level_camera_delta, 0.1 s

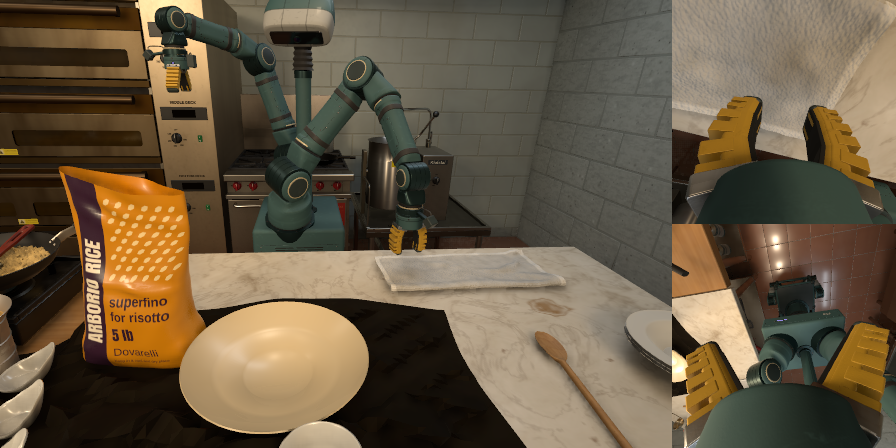R -482 42 1220, 0 100 0, -8 0 100, 87. L 199 419 913, 1 100 0, -96 1 -27, 42. Camera 490, 1 36 93, 100 -2 0

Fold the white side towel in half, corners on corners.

R500500500 L471514493500511501506
